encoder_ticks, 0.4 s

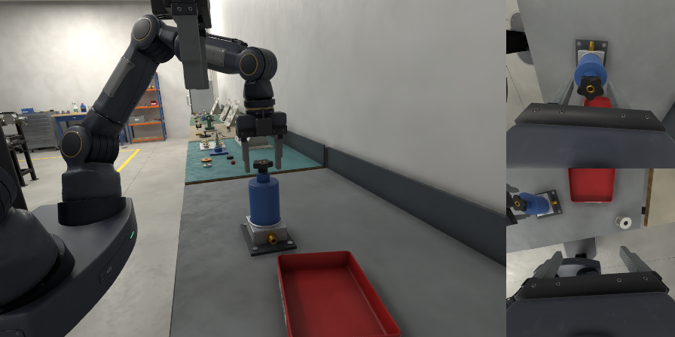R joints -8 10 17 80 -21 99 23, 404 -189 1221, 0 0 -100, 0 -100 0, 110. L joints -20 42 8 76 -25 73 -50, 514 37 1031, 0 0 -100, 100 7 0, 64. Torso joints 529. Base. Camera 435 -580 1205, 9 96 -28, 99 -11 -6
1962,2160,2244,2953,1806,3176,2309,110,1817,2522,2143,2917,1769,2883,1482,64,529,0,0,2048

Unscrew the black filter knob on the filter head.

1962,2160,2244,2953,1806,3176,2309,110,1886,2534,2260,2916,1694,2908,972,64,529,0,0,2048
